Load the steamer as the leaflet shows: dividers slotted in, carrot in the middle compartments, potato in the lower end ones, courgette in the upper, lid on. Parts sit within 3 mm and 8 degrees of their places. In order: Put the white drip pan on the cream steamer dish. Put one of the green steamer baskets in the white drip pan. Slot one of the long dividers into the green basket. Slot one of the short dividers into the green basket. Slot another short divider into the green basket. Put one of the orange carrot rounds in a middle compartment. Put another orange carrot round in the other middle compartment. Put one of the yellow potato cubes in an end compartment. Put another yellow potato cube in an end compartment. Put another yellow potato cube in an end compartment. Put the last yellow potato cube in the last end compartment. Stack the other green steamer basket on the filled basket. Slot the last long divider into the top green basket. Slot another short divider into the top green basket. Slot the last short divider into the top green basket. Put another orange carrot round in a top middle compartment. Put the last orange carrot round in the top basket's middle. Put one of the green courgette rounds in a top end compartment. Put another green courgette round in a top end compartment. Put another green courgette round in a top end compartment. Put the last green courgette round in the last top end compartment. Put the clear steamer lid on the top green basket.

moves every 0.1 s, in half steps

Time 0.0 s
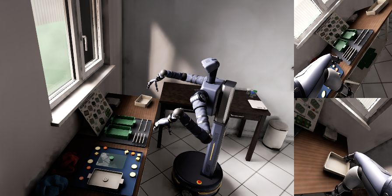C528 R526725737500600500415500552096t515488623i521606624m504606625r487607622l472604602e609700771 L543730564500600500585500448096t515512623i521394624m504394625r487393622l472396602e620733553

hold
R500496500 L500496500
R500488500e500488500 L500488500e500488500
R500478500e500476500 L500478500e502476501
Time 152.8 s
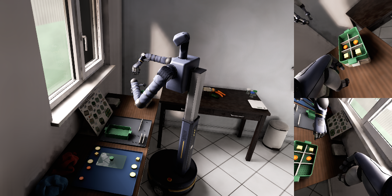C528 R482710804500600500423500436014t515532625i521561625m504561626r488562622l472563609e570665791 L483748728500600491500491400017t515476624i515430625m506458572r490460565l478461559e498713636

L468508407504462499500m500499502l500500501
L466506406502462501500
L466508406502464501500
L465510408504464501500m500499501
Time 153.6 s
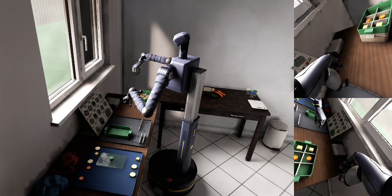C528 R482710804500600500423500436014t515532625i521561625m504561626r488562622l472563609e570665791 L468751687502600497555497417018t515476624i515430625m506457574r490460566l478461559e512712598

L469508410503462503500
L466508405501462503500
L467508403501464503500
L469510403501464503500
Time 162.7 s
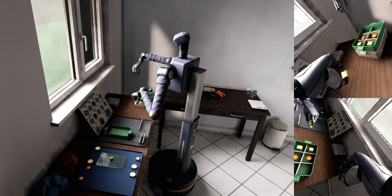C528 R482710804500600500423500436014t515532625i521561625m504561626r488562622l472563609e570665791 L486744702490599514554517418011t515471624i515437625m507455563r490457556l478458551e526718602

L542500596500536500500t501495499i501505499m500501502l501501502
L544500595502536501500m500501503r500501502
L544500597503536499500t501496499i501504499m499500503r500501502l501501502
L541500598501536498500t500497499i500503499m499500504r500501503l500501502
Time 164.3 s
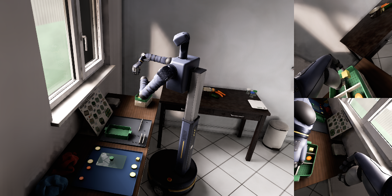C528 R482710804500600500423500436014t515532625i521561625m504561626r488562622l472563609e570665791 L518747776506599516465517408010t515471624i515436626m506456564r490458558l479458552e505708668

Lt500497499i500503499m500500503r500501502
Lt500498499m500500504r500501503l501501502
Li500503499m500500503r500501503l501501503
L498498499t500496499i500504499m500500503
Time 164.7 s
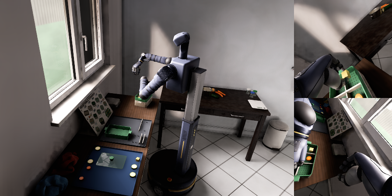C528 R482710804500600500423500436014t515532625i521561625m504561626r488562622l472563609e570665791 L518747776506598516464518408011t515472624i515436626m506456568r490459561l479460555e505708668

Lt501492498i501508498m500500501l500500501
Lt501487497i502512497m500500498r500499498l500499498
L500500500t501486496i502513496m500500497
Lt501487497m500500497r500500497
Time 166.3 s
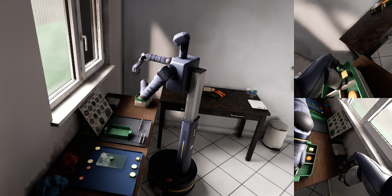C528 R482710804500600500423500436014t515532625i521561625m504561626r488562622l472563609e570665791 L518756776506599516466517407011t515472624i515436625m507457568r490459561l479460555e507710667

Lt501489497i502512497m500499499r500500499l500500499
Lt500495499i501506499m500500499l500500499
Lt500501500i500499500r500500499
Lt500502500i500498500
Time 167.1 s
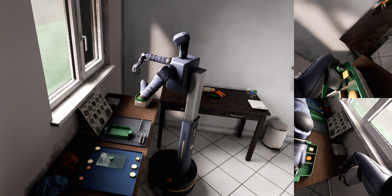C528 R482710804500600500423500436014t515532625i521561625m504561626r488562622l472563609e570665791 L518756776506599516466517407016t515475624i515432626m507457568r490459561l478460555e507710668

Li500499500l501501502
Lm500500502r500500502l500500502
Lm500500502
L500488500t500501501l500500501
L500464500
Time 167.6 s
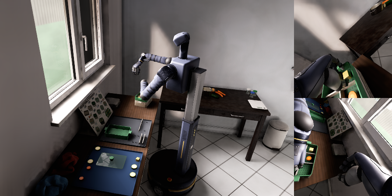C528 R482710804500600500423500436014t515532625i521561625m504561626r488562622l472563609e570665791 L518755776506599516466517407017t515475624i515430626m507457571r490459563l478460557e507710668

L492452487500492500500m499500501r500501501
L477458463500480500500m499500502r500500502l501500501
L463474439500472500500r500500502l501500502
L457490427498466499500m500500502r500500502
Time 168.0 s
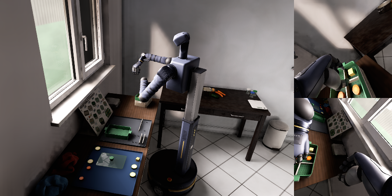C528 R482710804500600500423500436014t515532625i521561625m504561626r488562622l472563609e570665791 L513746769503598517479517404018t515476625i515430626m506457573r490459565l479461559e505712659

L454498422498464499500l500500501
L454498422500464500500
L456498424500464500500
L456500422500462500500
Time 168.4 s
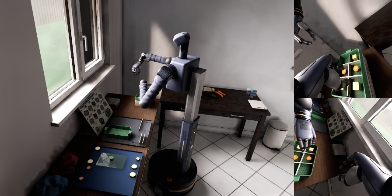C528 R482710804500600500423500436014t515532625i521561625m504561626r488562622l472563609e570665791 L503745751499598517506517402018t515476625i515430626m506457574r490460566l479461560e507718641

L454502422499462502500
L455504420497464501500
L455502420498464499500
L454498422500462500500
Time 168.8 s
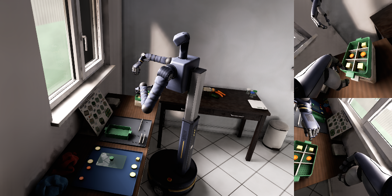C528 R482710804500600500423500436014t515532625i521561625m504561626r488562622l472563609e570665791 L494746736495598516530517406018t515476625i515430626m506457574r490460566l479461560e513720626

L454498424499462502500
L454500424498462499500
L454502424498462499500
L454502424499464502500
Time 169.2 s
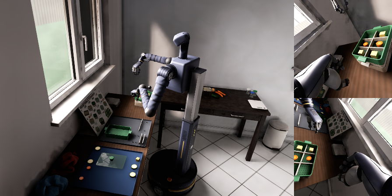C528 R482710804500600500423500436014t515532625i521561625m504561626r488562622l472563609e570665791 L483745717490598514559517421018t515476625i515430626m506457574r490460566l479461560e520721614

L456502424499464502500
L454502424498462499500
L456502422498462499500
L463504420500462500500
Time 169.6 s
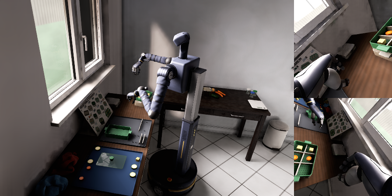C528 R482710804500600500423500436014t515532625i521561625m504561626r488562622l472563609e570665791 L473745699486599510579517441018t515476625i515430626m506457574r490460566l479461560e526720606

L471504417500464500500
L477504412498464499500
L487506405497462501500
L498512398499462502500
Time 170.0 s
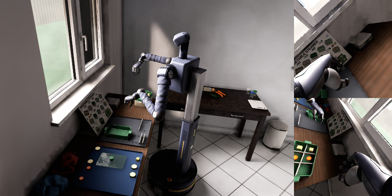C528 R482710804500600500423500436014t515532625i521561625m504561626r488562622l472563609e570665791 L467746679484599506592517465018t515476625i515430626m506457574r490460566l479461560e536718598

L507514395500464500500
L516514394498466499500e568472453
L523514394497468501500e570466454
L525514394499470502500
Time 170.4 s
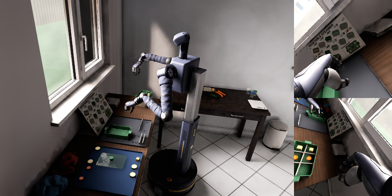C528 R482710804500600500423500436014t515532625i521561625m504561626r488562622l472563609e570665791 L470749656483598502598517490018t515476625i515430626m506457574r490460566l479461560e552712588

L525514394500468500500
L526512395498468499500
L526512397498468499500
L523512400500468500500e559462486
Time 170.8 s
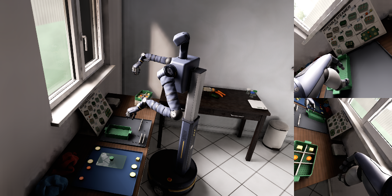C528 R482710804500600500423500436014t515532625i521561625m504561626r488562622l472563609e570665791 L476752632483598498597517514018t515476625i515430626m506457574r490460566l479461560e569704582

L521512399500468500500
L520512397498470499500
L522512396498470499500
L524510396500468500500e542470499
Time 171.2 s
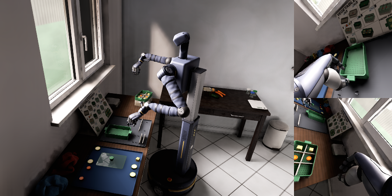C528 R482710804500600500423500436014t515532625i521561625m504561626r488562622l472563609e570665791 L481754609484599494592517536018t515476625i515430626m506457574r490460566l479461560e580696581

L525510394500468500500e536472499
L523512392497468501500e531478502
L523514394497468501500
L525514394500468500500
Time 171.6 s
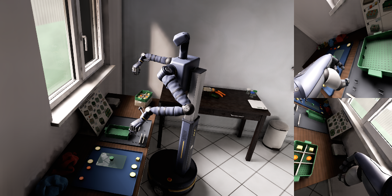C528 R482710804500600500423500436014t515532625i521561625m504561626r488562622l472563609e570665791 L486757588485598490582517555018t515476625i515430626m506457574r490460566l479461560e587690581

L525512394500468500500
L525512394498468499500e507490498
L525510394498468499500e501490492
L523508394498470499500e496494492
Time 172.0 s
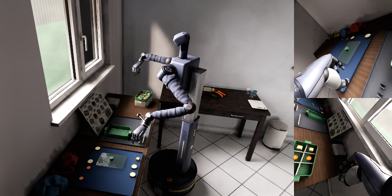C528 R482710804500600500423500436014t515532625i521561625m504561626r488562622l472563609e570665791 L492760562489599487564517575018t515476625i515430626m506457574r490460566l479461560e589688580

L520510397500470500500e492498493
L520514401500470500500e487504494
L518516422498476499500e487508496
L512518451498484499500e490510499
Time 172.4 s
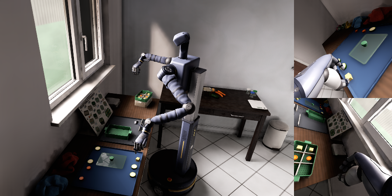C528 R482710804500600500423500436014t515532625i521561625m504561626r488562622l472563609e570665791 L497763541492599485546517587018t515476625i515430626m506457574r490460566l479461560e587688579

L506514475
L504508489500496500500
hold
L502502501
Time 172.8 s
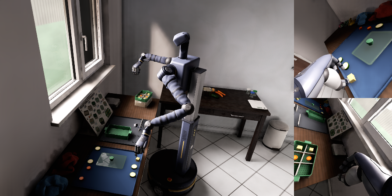C528 R482710804500600500423500436014t515532625i521561625m504561626r488562622l472563609e570665791 L498765537492599485543517589018t515476625i515430626m506457574r490460566l479461560e585689579

L500502500
hold
hold
hold
L501524503498504499500t500502500i500498500
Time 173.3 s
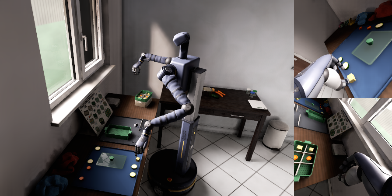C528 R482710804500600500423500436014t515532625i521561625m504561626r488562622l472563609e570665791 L498765537492599485543517589018t515476625i515430626m506457574r490460566l479461560e585689579

L501546503
L501548503
L499538502500502500500
L500522500
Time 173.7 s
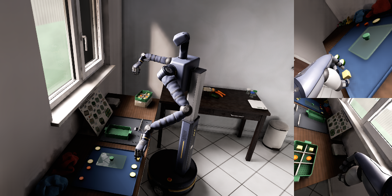C528 R482710804500600500423500436014t515532625i521561625m504561626r488562622l472563609e570665791 L498774538493598484544518588021t515478625i515428626m506457574r490460566l479461560e583695582

hold
hold
hold
hold
Lt500494500i499505500
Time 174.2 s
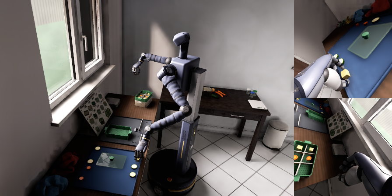C528 R482710804500600500423500436014t515532625i521561625m504561626r488562622l472563609e570665791 L498775538492598484545518588021t515478625i515428626m506457574r490460566l479461560e583695582

Lt500493500
L500500500t500493500i500506500
Lt501496499i501505499
Lt501486496i502515496m500500498r500500498l500500498
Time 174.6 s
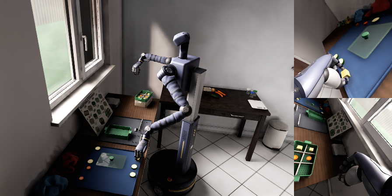C528 R482710804500600500423500436014t515532625i521561625m504561626r488562622l472563609e570665791 L498775538492598484545518588011t515471625i515433626m506457574r490460566l479461560e583695582

Lt500496499i500505499m500499500r500501500l501500500
Lt501488497i501511497m500500498r500500498l500500498
Lt502480494i503519494m500500497r500500497l501500497
Lt502478492i504522492l501500497
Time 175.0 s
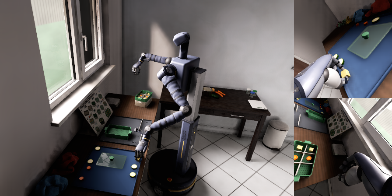C528 R482710804500600500423500436014t515532625i521561625m504561626r488562622l472563609e570665791 L498775538492598484545518588008t515470624i515436625m506457571r490460563l479461557e583695582

Lt502480493i503519493m500500497r500500497l501499497
L500498500t501483495i502516495m500500497r500500497l500499498
L500480506500502500500t501486496i502515496m500500497l500500498
L497460520500506500500t501487496i502513496m500500497r500499497l500500498e516474489
